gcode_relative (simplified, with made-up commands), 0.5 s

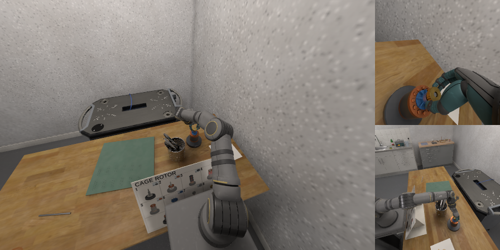R 596 -101 152, -1 0 -100, 11 -99 0, 30, tips 13 18 104, 20 60 105, 5 60 105. Base. Camera 18 134 816, 67 -21 -71, -30 -95 0

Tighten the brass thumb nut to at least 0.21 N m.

G91 G1 X-1.8 Y0.5 Z-0.6 A0.7 B-0.1 C58.6 S39.7
M100 (thumb) 0.6 -3.4 0.0
M100 (index) -0.3 3.2 0.0
M100 (middle) 0.0 4.1 0.1
